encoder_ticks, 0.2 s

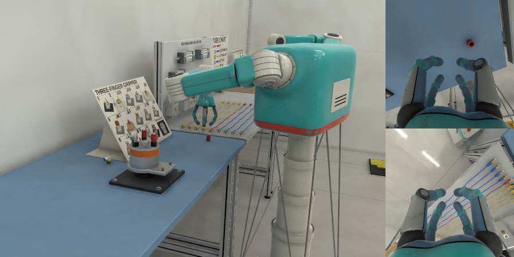R joints 51 94 -39 134 102 -90 42, 315 -360 227, 0 0 -100, 97 23 0, 26, tips 0 -20 123, 20 0 123, 0 20 123, -20 0 123. L joints 68 30 -65 101 -107 96 22, 412 74 101, 1 1 -100, 52 -85 -1, 39, tips 0 26 123, 26 0 123, 0 -26 123, -26 0 123. Torso joints 458. Base. Camera -556 1462 536, 58 -77 -26, -80 -60 3
2632,3118,1602,3568,3209,1019,2521,26,0,-20,123,20,0,123,0,20,123,-20,0,123,2825,2389,1311,3196,830,3140,2295,39,0,26,123,26,0,123,0,-26,123,-26,0,123,458,0,0,2048

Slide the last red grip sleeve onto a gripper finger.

2633,3117,1602,3568,3209,1018,2521,27,0,-20,123,21,0,124,0,20,123,-20,0,124,2833,2299,1280,3091,794,3104,2284,39,0,25,123,26,0,123,0,-25,123,-26,0,123,458,0,0,2048
